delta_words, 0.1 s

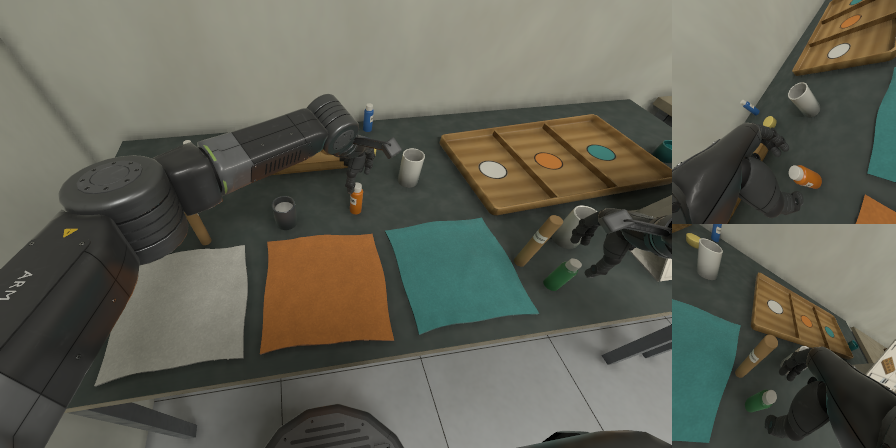R 460 465 309, 0 100 0, 25 0 97, 58, tips 15 11 125, 24 84 125, 6 83 125, -10 40 66, -22 39 60. L 51 473 522, 0 100 0, -43 0 -90, 59, tips 15 -10 124, 24 -84 125, 6 -84 125, -10 -40 66, -21 -39 60. Base. Head -9 49. Camera 584, 0 77 63, 100 0 0

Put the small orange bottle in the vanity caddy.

R right 1 down 34 away 1 tipaway 0 open 1t500500500i500500500m500500500r500500500l500500500 L down 30 tipaway 0 open 1t500500500i500500500m500500500l500499500 B500500500
